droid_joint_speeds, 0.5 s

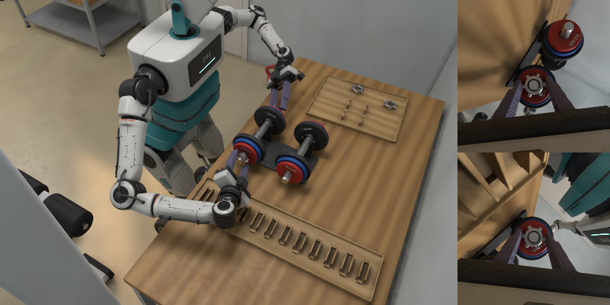R joints 28 51 -24 90 131 -95 151, 372 -178 85, -31 91 -27, -62 2 78, 55. L joints -3 69 -17 128 -56 32 -122, 379 108 85, 31 -91 -27, 63 -2 78, 55. Torso joints 318. Base. Camera 713 -831 988, -33 56 -76, 87 49 -1

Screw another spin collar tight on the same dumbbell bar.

[0.04, -0.05, -0.08, -0.12, 0.08, -0.07, 0.18, 0.65, -0.18, -0.09, 0.11, 0.00, 0.07, -0.04, -0.42, 0.64, 0.001, 0.000, 0.000, 0.000]
